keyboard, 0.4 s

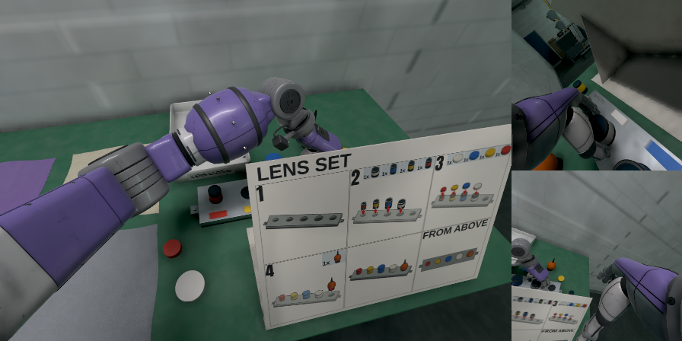R 319 39 186, 0 100 0, 21 0 98, 96, tips 15 -12 123, 21 106 124, 4 106 125, -13 107 122. L 148 435 353, 0 100 0, -100 0 6, 58, tips 14 -10 124, 23 -83 125, 6 -83 125, -10 -42 61. Base. Head 12 50. Camera 483, 0 77 64, 100 0 0

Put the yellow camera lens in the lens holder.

L> a1 r26 thumb 1 -1 0 ring 0 1 3
